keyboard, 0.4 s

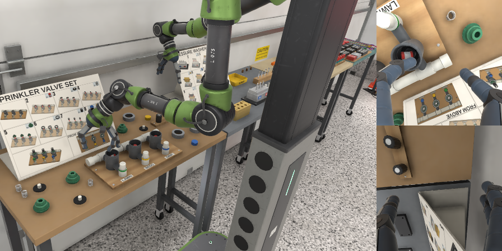R -32 621 1550, 0 100 0, -73 0 68, 126, tips 0 -75 146, 12 74 147, -12 74 147. L -264 687 968, -11 99 -4, -96 -12 -27, 86, tips 0 42 146, 12 -44 147, -12 -78 144. Camera 792, 5 50 86, 99 -11 0

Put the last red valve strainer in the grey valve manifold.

L> a1 f12 w1 z3 middle 0 -4 -2
